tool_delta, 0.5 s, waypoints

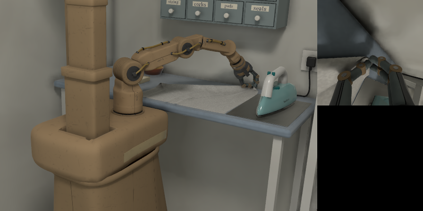R 414 442 1752, 59 73 34, 75 -65 10, 0, tips 0 -5 120, 10 5 121, -10 5 122. Camera 472, 1 30 95, 100 -3 0

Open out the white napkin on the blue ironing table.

R499500500500500500524t500486502i500513501m500513501
